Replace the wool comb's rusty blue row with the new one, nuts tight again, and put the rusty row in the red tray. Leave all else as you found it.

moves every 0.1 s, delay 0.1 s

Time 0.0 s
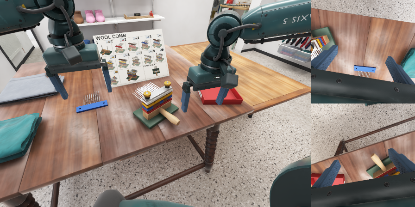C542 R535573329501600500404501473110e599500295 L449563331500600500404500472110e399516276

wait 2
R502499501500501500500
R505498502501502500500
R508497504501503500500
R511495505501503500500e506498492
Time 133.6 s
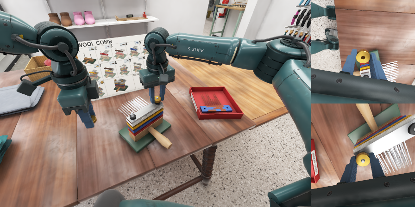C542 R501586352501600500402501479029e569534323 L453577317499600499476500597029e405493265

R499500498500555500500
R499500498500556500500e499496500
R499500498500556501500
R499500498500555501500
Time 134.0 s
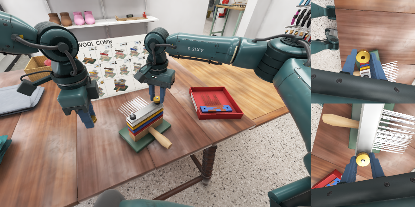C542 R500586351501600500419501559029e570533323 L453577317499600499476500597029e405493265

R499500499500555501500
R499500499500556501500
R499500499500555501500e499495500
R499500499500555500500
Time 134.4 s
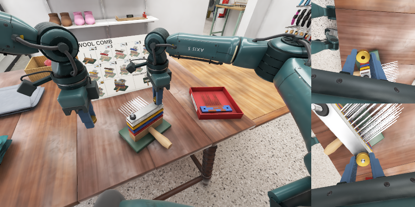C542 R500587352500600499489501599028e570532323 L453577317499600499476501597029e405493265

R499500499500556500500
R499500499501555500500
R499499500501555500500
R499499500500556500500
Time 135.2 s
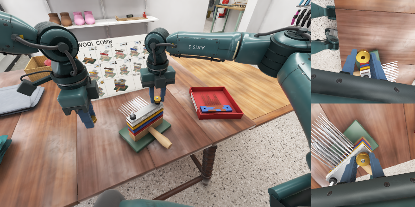C542 R500586352500600500600500503028e570529323 L453577317499600499476501597029e405493265

R499499500500512500500
hold
hold
R499499500500501500532
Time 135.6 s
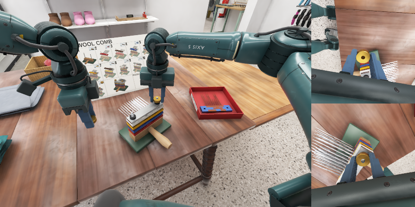C542 R500586352500600500600500493028e570529323 L453577317499600499476500597029e405493265

hold
hold
hold
hold
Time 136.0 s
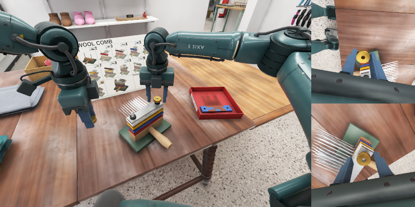C542 R500586353499600500600501493056e569529323 L453577317499600499476500597029e405493265

hold
hold
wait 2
R500494501
R501487501 L501500500
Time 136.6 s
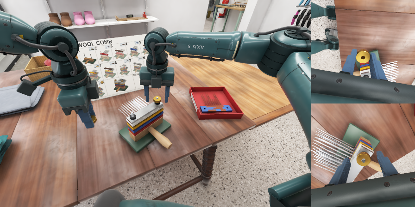C542 R500585353500600500600500493060e569529323 L453577317499600499476501597029e405493265

R505476500 L504500502
R513470499500500500540 L508500505
R527472499500500500540 L515501509500499500500
R540479498500500500540 L522502512
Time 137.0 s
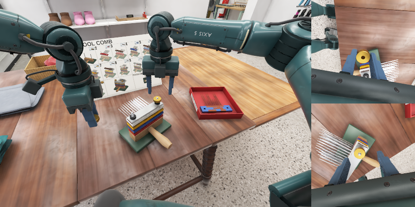C541 R506574353500600501600500493071e575524321 L457577320499600499476501597029e409493268

R548485498500500500539 L525503514500499500500
R553489498 L526503516
R554491497 L526502516501499500500
R555491497 L527503516501498500500
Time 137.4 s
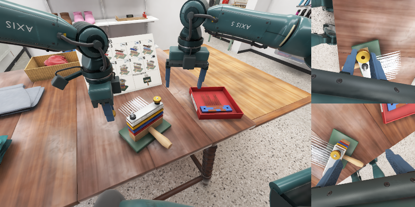C542 R529568351499600501600501493107e593525312 L468579326499600499474500597029e418496275

R553491498e534503476 L526502516
R548492499e528500477 L524502515
R536494499e519501483 L518502511
R523496499 L511501506500499500500
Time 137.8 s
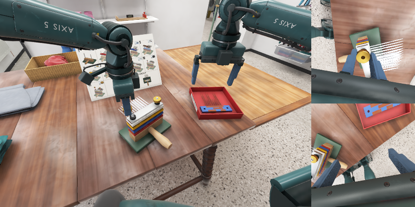C542 R548565351499600501600501493110e604526304 L477580332499600500473500596029e426498280

R511498500 L505500503
hold
R500500500 L500500500
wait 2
L500500500500499500500
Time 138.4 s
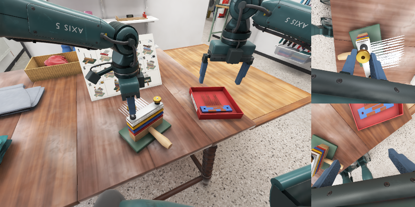C542 R552564350500600501600500493110e607527301 L479580333499600500472500596029e429500281

L500501501500497500500
L500501501500493500500
L500501500500491499500
L499502500500491499500
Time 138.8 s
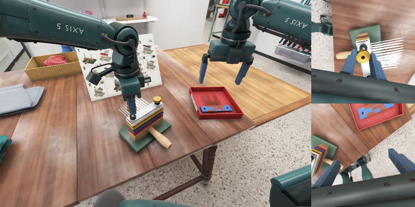C542 R552565350500600501600500493110e607527301 L479580333500600499464500593029e430499281

L499503500500491500500
L500504501500493500500
L500505501500496500500
L500507500
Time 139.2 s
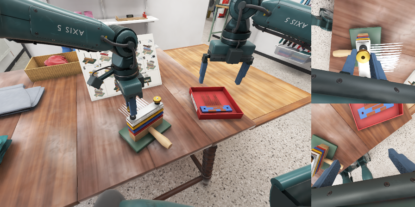C542 R552564350500600501600500493110e607527301 L479582334500600499455501589029e430499281

L500507500
L500505500
L500503500
hold
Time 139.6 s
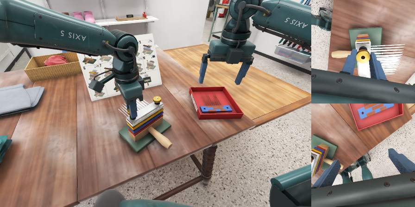C542 R552564350500600501600500493110e607527301 L479585334500600499454501589029e430501282

hold
hold
L500504500
L500507500500504500500
L500506500500524500500
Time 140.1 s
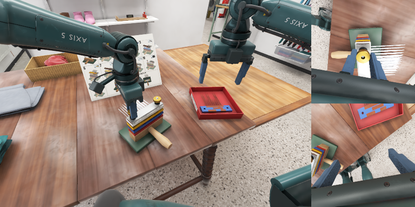C542 R552564350500600501600500493110e607527301 L479586334500600499456501590029e430501283

L500502500500546500500
L500502500500557500500
L500502500500559500500
L500502500500558500500
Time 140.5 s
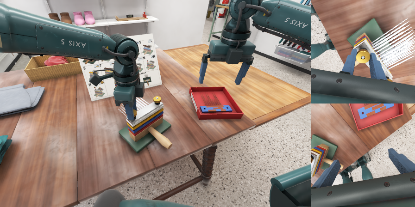C542 R552564350500600501600500493110e607527301 L480586333500600500522500598029e427505284

L500502500500559500500e493511503
L500501500500559500500
L500501500500558500500
L500501500500559500500
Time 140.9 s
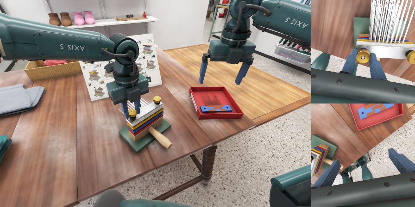C542 R552564350500600501600500493110e607527301 L480586332499600500594501535029e423511286

L500502500500559500500
L500502499500559500500
L499502499500558500500
L499502499500558500500e496508502
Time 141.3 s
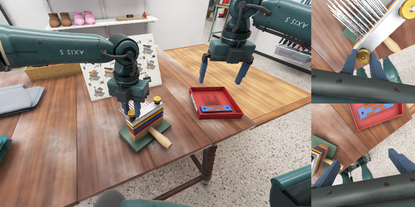C542 R552564350500600501600500493110e607527301 L480586331500600501586501450029e421517287

L499502499500560500500
L499502500500559500500
L499502500500558500500
L499502500500558500500
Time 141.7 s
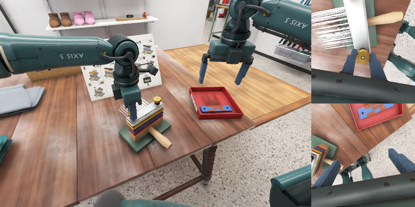C542 R552565350500600501600500493110e607527301 L479587331501600501525501403029e419520288

L499501500500558501500
L499501500500558501500e499505501
L499501500500559500500
L499501500500559500500
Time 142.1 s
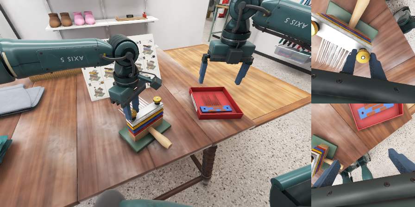C541 R552565350500600501600500493110e607527301 L478587332501600500432501427029e418524289

L499501500500558500500
L500501500500558500500
L500501500500558500500
L500501501500558500500e501503501
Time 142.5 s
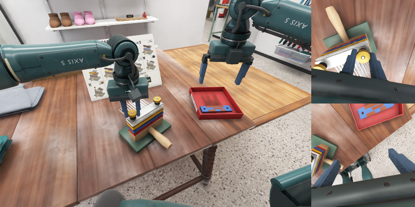C541 R552565350500600501600500493110e607527301 L478587333501600500400501506029e418527289

L500501501500551500515
L500501501500510500510
L500501500500465500500
L500500499500446500500
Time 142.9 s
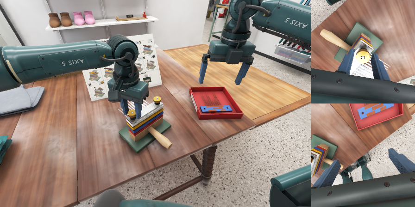C542 R552565350500600501600500493110e607527301 L478587333500600499402501521039e418527289

L500499500500442500500
L500500500500442500500
L500500500500441500500e502491499
L500500500500442500500
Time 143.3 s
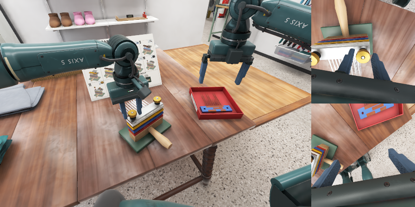C542 R552565350500600501600500493110e607527301 L478587332501600500421500438039e418525289

L500499500500442500500
L500500500500442500500
L500500500500442500500
L500500500500442500500e503490498
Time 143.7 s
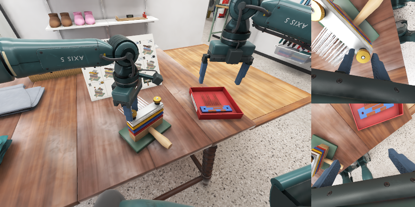C542 R552565350500600501600500493110e607527301 L478587331500600500487500401039e419522288

L501499500500442500500
L500499500500441500500
L500500500500442500500
L500500500500442500500
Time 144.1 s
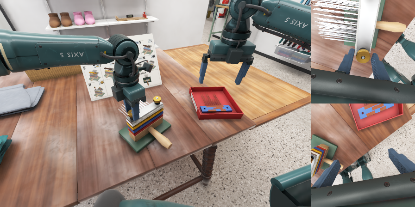C542 R552564350500600501600500493110e607527301 L480587331500600500569500428039e420518288

L500500500500442500500
L500500500500441500500e505487497
L500499500500442500500
L500499500500442500500
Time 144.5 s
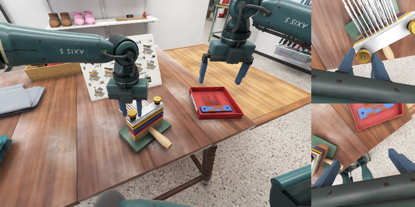C542 R552565350500600501600500493110e607527301 L480587332500600500598500519039e422513286

L500500500500442500500
L500500500500442500500
L500500500500442500500
L500500500500442500500
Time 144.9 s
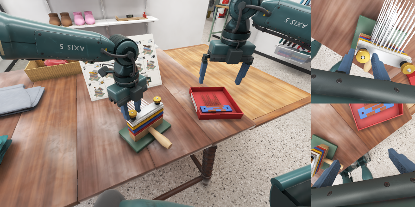C542 R552565350500600501600500493110e607527301 L480587333500600500556500583039e424509285

L500500500500443500500e512485495
L500499500500442500500
L500499500500449500461
L500500500500492500500
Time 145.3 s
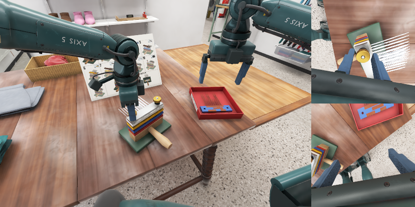C542 R552565350500600501600500493110e607527301 L479586334500600500472500596039e429503283

L500501500500536500500
L500501500499555500500
L499501500500558500500
L499501500500559500500
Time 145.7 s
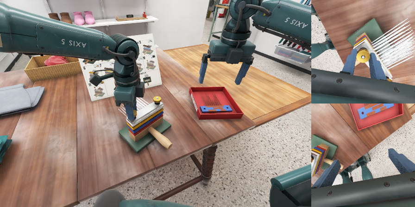C542 R552564350500600501600500493110e607527301 L480586333500600500532500595028e426506285

L499501500500559500500
L499500500500558500500
L499500500500558500500
L500500501500559500500
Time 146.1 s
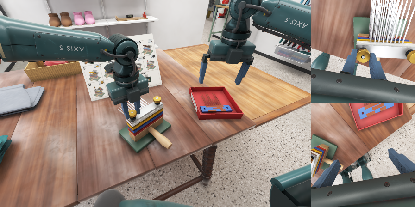C542 R552564350500600501600500493110e607527301 L480586332500600500590500544028e423511286

L500500501500558500500
L500500501500558500500e497508502
L500500500500558500500
L500500500500558500500
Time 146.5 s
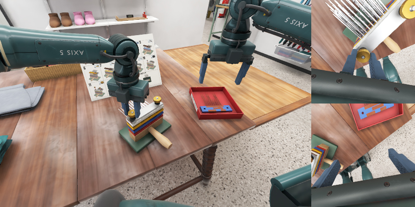C542 R552564350500600501600500493110e607527301 L480587331500600500586500449028e421517287

L500500500500559500500
L500500500500558500500
L500500500500559500500
L500500500500559500500e499505501
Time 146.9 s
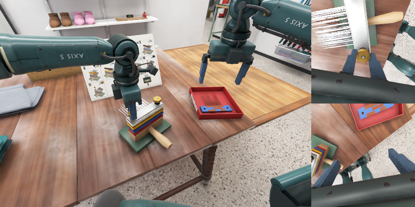C542 R552565350500600501600500493110e607527301 L479587331500600500525500403028e419520288

L500500500500558500500
L500500500500558500500
L500500500500558500500
L500500500500558500500
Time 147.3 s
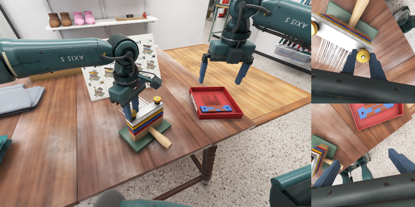C542 R552564350500600501600500493110e607527301 L478586332500600500432500427028e418524289

L500500500500558500500
L500501500500559500500
L500501500500559500500e500503501
L500501500500557500500
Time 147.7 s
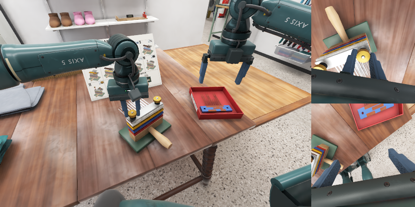C542 R552564350500600501600500493110e607527301 L478587333500600500400500507028e418527289

L500500501500554500500
L500500501500534500500
L500500501500511500500
hold
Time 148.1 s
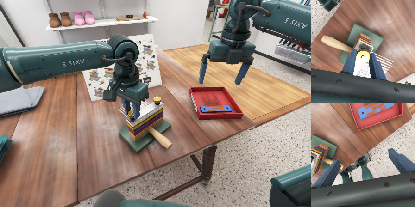C541 R552565350500600501600500493110e607527301 L479587334500600500417500555028e418528289

R500500500
L500500501500496500514
L500500501500475500510
L500500500500453500500
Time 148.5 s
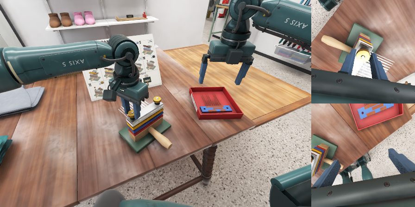C542 R552565350500600501600500493110e607527301 L478587334500600500413500550037e418528289

L500500500500443500500
L500500500500441500500
L500500500500442500500e501491498
L500500500500442500500
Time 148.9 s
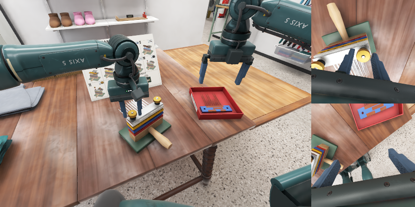C542 R552565350500600501600500493110e607527301 L478587333500600500406500467038e418527289

L500500500500443500500
L500499500500443500500
L500500499500442500500
L500500499500441500500
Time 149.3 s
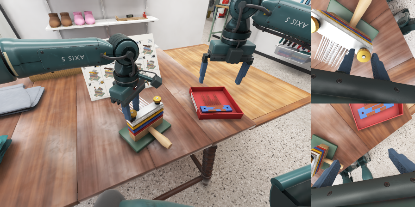C542 R552564350500600501600500493110e607527301 L478586332500600500466500406038e419523289

L500500500501442500500e502490498
L500500500501441500500
L501500500500442500500
L500500500500442500500
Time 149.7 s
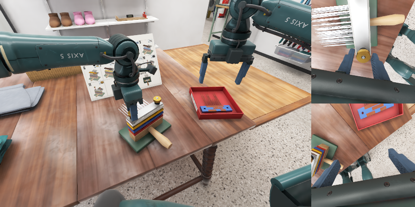C542 R552564350500600501600500493110e607527301 L479586331500600501551501414038e420519288

L500500500500442500500
L500499500500442500500e503488497
L499500500500442500500
L500500500500441500500
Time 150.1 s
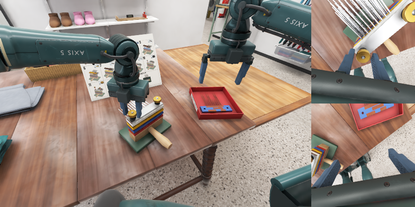C542 R552565350500600501600500493110e607527301 L480587332500600500599500486038e421516287

L500500500500442500500
L500500500500442500500
L500500500500442500500e507487496
L500500500500442500500
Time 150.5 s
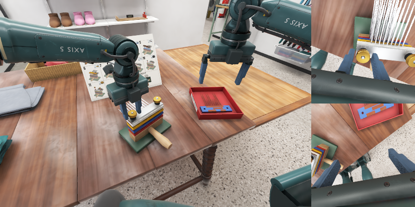C542 R552565350500600501600500493110e607527301 L480587333500600500573500568038e423512286

L500500500500442500500
L500500500500442500500
L500499500500442500500
L501500499500451500462
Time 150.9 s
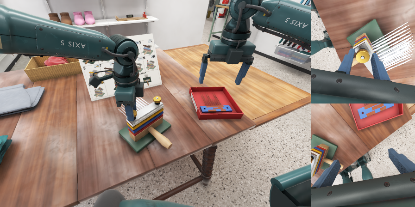C542 R552565350500600501600500493110e607527301 L479587334500600500482500598038e428504284

L500500499500491500500
L499500500500535500500
L500500500500555500500
L500500500500558500500
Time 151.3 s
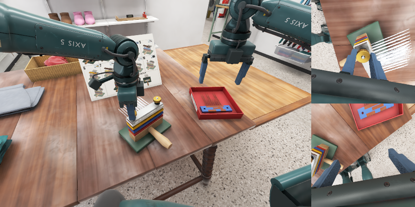C542 R552565350500600501600500493110e607527301 L480587333500600500511500599029e426506284

L500500500500559500500
L500500500500558500500e494510503
L500501500500559500500
L499501500500557500500
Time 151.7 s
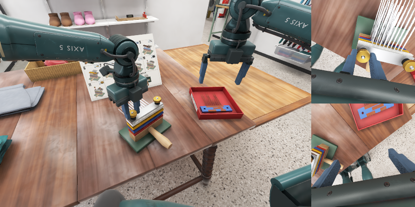C542 R552565350500600501600500493110e607527301 L480587333500600500584500554029e423511286

L499501500500558500500
L499501500500559500500
L500501500500558500500
L500500500500558501500
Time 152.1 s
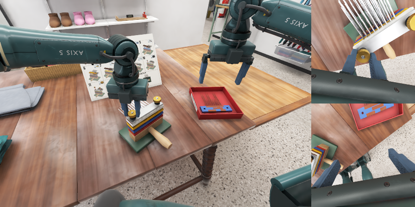C542 R552565350500600501600500493110e607527301 L480587332500600500595500469029e421517287

L500500500500559500500e498506501
L500500500500558500500
L500500500500559500500
L500500500500558500500
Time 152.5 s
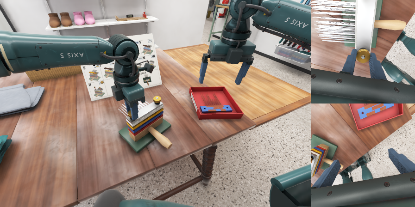C542 R552564350500600501600500493110e607527301 L479587331500600500545500411029e420519288

L500500500500557500500
L500500500500559500500
L500500500500559500500
L500500500500559500500e499505501
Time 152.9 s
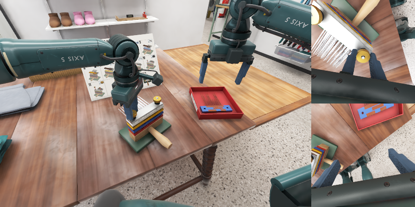C542 R552564350500600501600500493110e607527301 L478587332500600500450500414029e419524289

L500500500500558500500
L500500500500558500500
L500500500500558500500
L500501500500559500500
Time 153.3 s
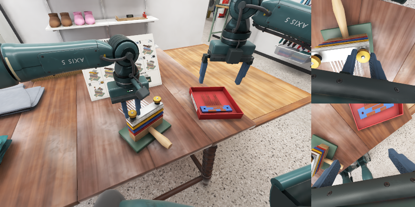C542 R552564350500600501600500493110e607527301 L478587333500600500401500485029e418527289

L500501500500558500500
L500501500500550500515
L500501500500509500510e501497500
L500501500500465500500
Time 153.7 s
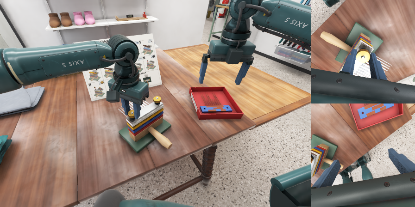C542 R552564350500600501600500493110e607527301 L478587333500600500408500540038e418528289

L500499500500446500500
L500500500500442500500
L500500500500442500500
L500500500500441500500
